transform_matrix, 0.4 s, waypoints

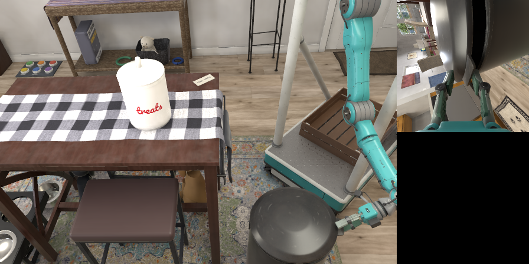R 831 399 672, 76 -45 -47, -38 27 -88, 36. Camera 1594 527 1815, -45 -56 -70, -74 67 -7
matrix: -0.524 -0.382 0.761 0.831 -0.851 0.270 -0.450 0.399 -0.033 -0.884 -0.467 0.672; gripper: 0.036

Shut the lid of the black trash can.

matrix: -0.501 -0.381 0.777 0.824 -0.865 0.221 -0.450 0.404 0.000 -0.898 -0.440 0.639
